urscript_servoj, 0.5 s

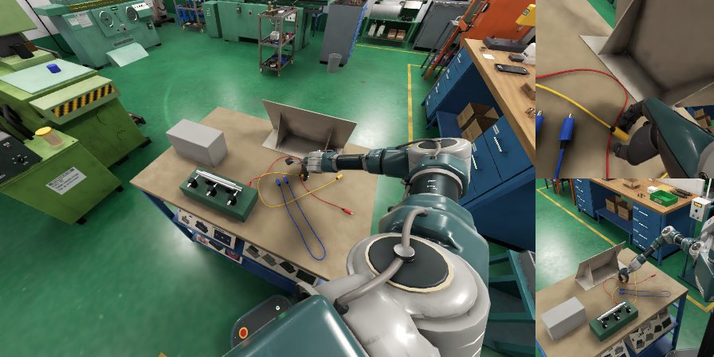R joints 55 73 -92 89 32 -44 90, 498 -467 15, -1 2 -100, 78 -62 -2, 31, tips 14 24 125, 24 69 126, 6 70 125, -10 40 66, -22 39 59. Torso joints 823. Base. Head -30 52. Camera 118 -44 687, 53 -30 -79, -50 -87 0
servoj([0.9592, 1.2662, -1.6073, 1.5506, 0.5639, -0.7663, 1.5702])
rq_move(172)
set_thumb([0.014, 0.024, 0.125])
set_index([0.024, 0.069, 0.126])
set_middle([0.006, 0.070, 0.125])
set_ring([-0.010, 0.040, 0.066])
set_little([-0.022, 0.039, 0.059])
set_torso([0.823])
set_base([0.000, 0.000, 0.0000])
set_head([-0.5224, 0.9085])

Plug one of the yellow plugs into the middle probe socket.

servoj([0.9597, 1.2657, -1.6076, 1.5498, 0.5658, -0.7659, 1.5686])
rq_move(223)
set_thumb([0.015, 0.034, 0.125])
set_index([0.024, 0.059, 0.126])
set_middle([0.006, 0.061, 0.125])
set_ring([-0.010, 0.041, 0.065])
set_little([-0.021, 0.040, 0.059])
set_base([0.000, 0.000, 0.0001])
set_head([-0.5202, 0.9083])
